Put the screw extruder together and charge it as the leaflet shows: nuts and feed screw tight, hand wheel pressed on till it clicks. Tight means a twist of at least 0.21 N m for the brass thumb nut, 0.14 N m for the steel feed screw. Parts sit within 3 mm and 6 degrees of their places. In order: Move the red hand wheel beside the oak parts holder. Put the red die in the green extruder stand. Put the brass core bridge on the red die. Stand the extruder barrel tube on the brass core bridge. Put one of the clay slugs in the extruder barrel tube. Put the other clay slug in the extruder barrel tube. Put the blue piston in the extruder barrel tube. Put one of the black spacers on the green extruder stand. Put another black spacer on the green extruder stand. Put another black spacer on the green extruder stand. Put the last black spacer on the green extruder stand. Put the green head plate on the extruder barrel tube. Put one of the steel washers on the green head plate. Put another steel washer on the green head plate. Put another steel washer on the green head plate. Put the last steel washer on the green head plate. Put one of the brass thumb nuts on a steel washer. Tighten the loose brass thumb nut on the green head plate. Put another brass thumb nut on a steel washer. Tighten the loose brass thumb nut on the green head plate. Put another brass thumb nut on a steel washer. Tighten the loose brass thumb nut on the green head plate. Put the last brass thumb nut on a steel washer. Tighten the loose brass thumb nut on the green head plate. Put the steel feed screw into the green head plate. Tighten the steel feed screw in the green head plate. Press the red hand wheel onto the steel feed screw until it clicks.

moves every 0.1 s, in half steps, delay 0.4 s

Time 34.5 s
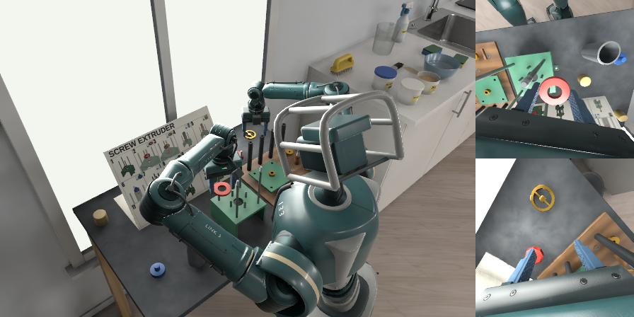C543 R524752558500600501600500506074e591682528 L497721456499600499404499472057e464657389

L505520505
L500508500
hold
hold
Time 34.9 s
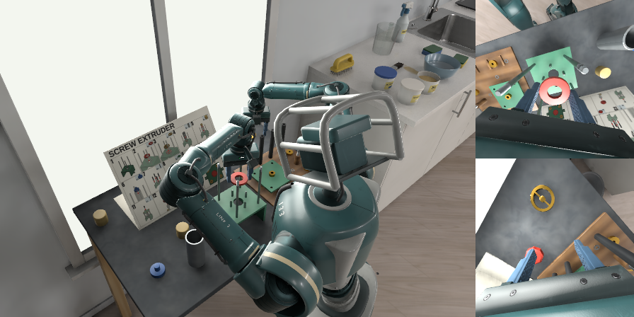C543 R524752558500600501600500506074e591682528 L507723464500600499402500482057e471659399

L498514502498500500500
L497528504
L497540504498502500500
L497548504
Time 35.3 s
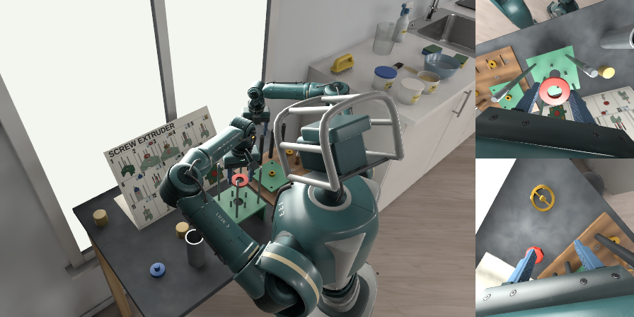C543 R524752558500600501600500506074e591682528 L507724464500600500402500482057e470659399

L500552502
L500550500
L500542500
L500532500e501510506
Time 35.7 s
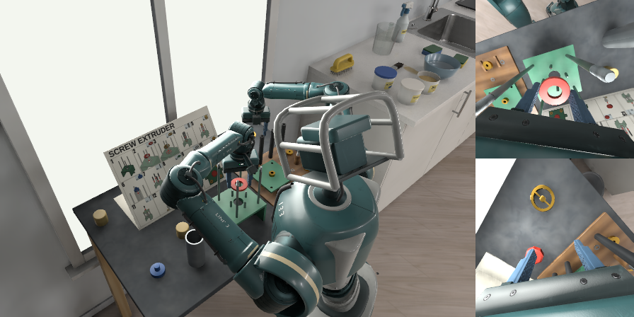C543 R524752558500600501600500506074e591682528 L507732465500600498402500483057e470664401

L500524500e501506504
L500520500e501506504
L500520500
L500520500
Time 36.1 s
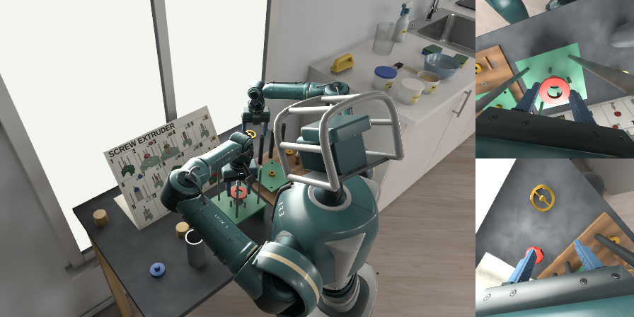C543 R524752558500600501600500506074e591682528 L507741465500600498402500483057e469668402

L500520500
L500518500
L500518500
L500518500
